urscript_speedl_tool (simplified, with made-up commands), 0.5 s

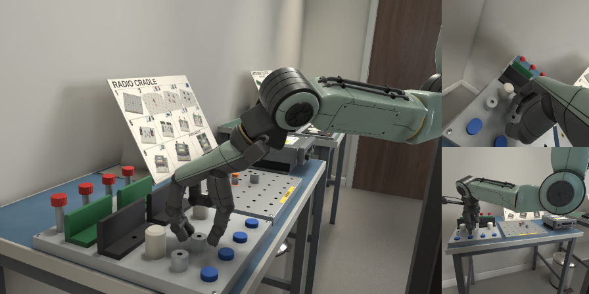R -23 283 541, 0 100 0, -91 0 41, 30, tips 19 32 149, 31 81 150, 8 81 150, -13 48 79. Base. Camera 1157, 1 24 97, 100 -5 0

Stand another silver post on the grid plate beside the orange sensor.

speedl(in_tool([0.001, 0.000, 0.016, 0.00, 0.00, 0.00]), a=5)
rq_move(216)
set_thumb([0.000, 0.005, 0.000])
set_index([0.000, -0.023, 0.000])
set_middle([0.000, -0.011, 0.000])
set_ring([0.000, 0.000, 0.000])
set_base([0.000, 0.000, 0.000])
